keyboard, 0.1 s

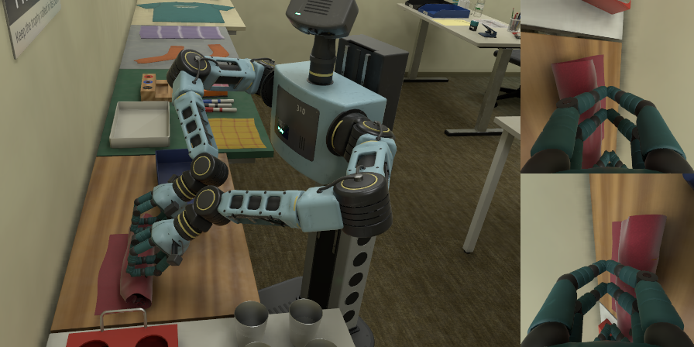R -251 683 911, -76 64 -11, 64 77 9, 0, tips 18 -6 130, 19 4 130, -19 4 130, -19 -5 130. L -227 687 776, -76 64 -11, -63 -77 -9, 0, tips 19 5 131, 19 -6 131, -19 -6 131, -19 5 131. Base. Camera 767, 3 50 86, 100 -6 0

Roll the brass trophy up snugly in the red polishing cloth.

R> d3 f5 thumb 0 -7 4 index 0 9 6 middle 0 10 6 ring 0 -10 6 L> d3 f5 thumb 0 3 1 index 0 -5 2 middle 0 -5 2 ring 0 5 2
